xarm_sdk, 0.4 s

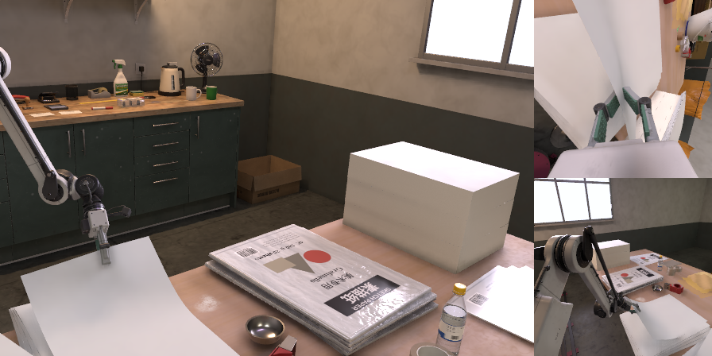R 631 416 887, 72 -17 -67, 65 -15 74, 2. Base. Camera 1927 -193 1649, -68 66 -32, 68 73 6
arm.set_servo_cartesian([630.8, 416.2, 887.2, 132.2, 0.0, 77.0])
arm.set_gripper_position(16)
base.move(0.0, 0.0, 0.0)

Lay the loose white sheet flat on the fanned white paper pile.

arm.set_servo_cartesian([605.6, 421.8, 824.9, 133.5, 0.1, 76.6])
arm.set_gripper_position(3)
